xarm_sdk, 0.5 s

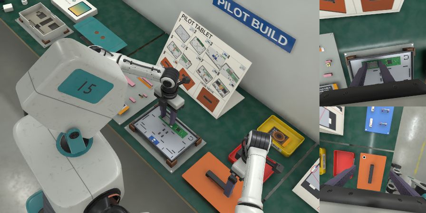R 502 -301 165, 0 0 -100, -99 -12 0, 128. L 513 118 42, 0 -3 -100, 12 -99 3, 44. Base. Camera -70 -549 1313, 37 47 -80, 80 -60 3
right.set_servo_cartesian([501.8, -301.1, 165.2, 179.9, -0.1, -83.3])
right.set_gripper_position(850)
left.set_servo_cartesian([512.8, 118.2, 41.6, 178.5, 0.5, 7.1])
left.set_gripper_position(291)
base.move(0.0, 0.0, 0.0)

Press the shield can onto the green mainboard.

right.set_servo_cartesian([501.8, -300.8, 165.3, 179.9, -0.3, -83.2])
left.set_servo_cartesian([510.5, 118.6, 48.2, 180.0, -0.3, 7.5])
left.set_gripper_position(25)
